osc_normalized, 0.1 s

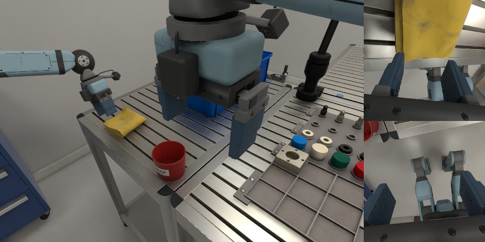R 508 61 306, 0 0 -100, 0 -100 0, 94. L 580 560 74, 3 -36 -93, 8 -93 36, 55. Camera 351 -69 456, 55 59 -59, 70 -71 -6

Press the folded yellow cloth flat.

[0.000, 0.000, 0.000, 0.000, 0.000, 0.000, -1.00, -0.004, -0.067, -0.015, 0.170, 0.012, -0.006, -0.79]
